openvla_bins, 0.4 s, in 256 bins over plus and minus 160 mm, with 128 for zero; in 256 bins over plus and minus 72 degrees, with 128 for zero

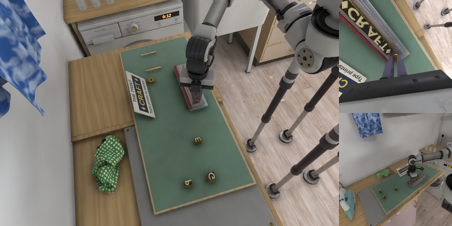R 101 -64 850, 8 53 84, 98 13 -17, 10. Base. Camera 1624, -8 -53 -84

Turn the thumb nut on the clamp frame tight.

128 126 124 127 122 118 23 128 128 128
